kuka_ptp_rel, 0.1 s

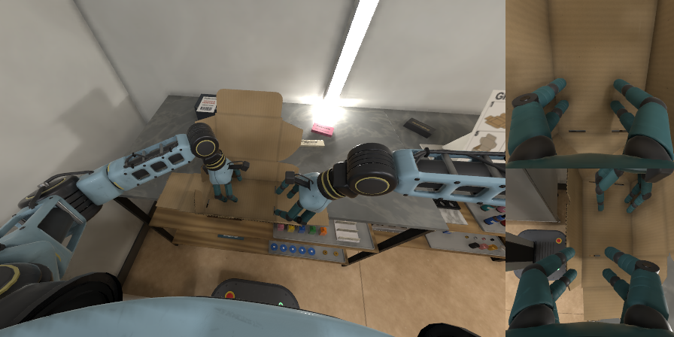R joints 108 55 -115 137 90 -45 78, 344 -50 114, 9 50 -86, 99 1 11, 40, tips 19 -28 131, 19 28 131, -19 28 131, -19 -28 131. L joints 49 44 -60 112 70 -87 58, 425 116 22, 0 -24 -97, -100 0 0, 65, tips 18 41 131, 19 -41 131, -19 -41 131, -19 41 131. Torso joints 607. Base. Head 7 53. Camera 126 9 539, 60 7 -80, 12 -99 0

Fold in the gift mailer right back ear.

R: PTP_REL {A1 -2.35, A2 1.78, A3 0.99, A4 -3.17, A5 6.12, A6 -0.17, A7 -6.80}
R: GRIP(40.8)
L: SET_middle({middle_x 0.0, middle_y -1.0, middle_z -0.8})
